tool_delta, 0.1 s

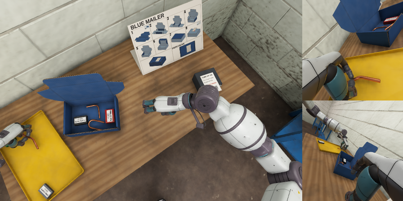R 19 806 229, -34 94 4, -93 -34 9, 59, tips 21 18 153, 30 98 154, 6 98 154. L -641 943 135, -1 100 0, -28 0 -96, 0, tips 24 -46 133, 27 -69 136, 9 -54 81. Base. Camera 978, 0 94 33, 100 0 0

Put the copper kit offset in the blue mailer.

R500500500500500500499t500501500i500500500m500500500 L501499496500500500501t501497499i501502498m500500500 B500500500
